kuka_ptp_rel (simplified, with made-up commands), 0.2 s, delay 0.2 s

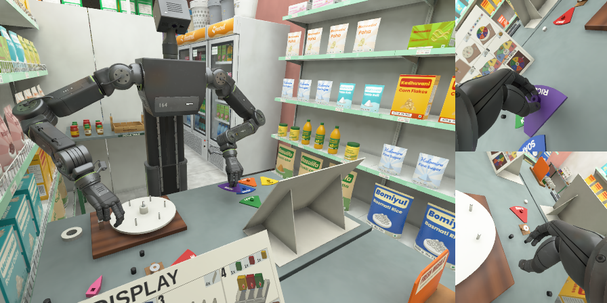R joints 5 67 -28 106 69 -40 -13, 441 -321 122, 0 0 -100, 82 57 0, 38, tips 13 14 104, 20 64 105, 6 65 105, -8 34 55, -18 33 50. L joints 4 51 -56 130 -4 -68 65, 335 156 83, 0 1 -100, -99 13 0, 10, tips 12 -27 104, 20 -50 105, 5 -48 105, -8 -36 48, -18 -35 44. Torso joints 872. Base. Camera 1103 -332 540, -81 49 -32, 51 86 3

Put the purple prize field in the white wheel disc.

R: GRIP(38.0)
L: PTP_REL {A1 4.26, A2 -5.78, A3 -4.48, A4 -1.21, A5 3.65, A6 -0.83, A7 -9.18}
L: GRIP(0.0)
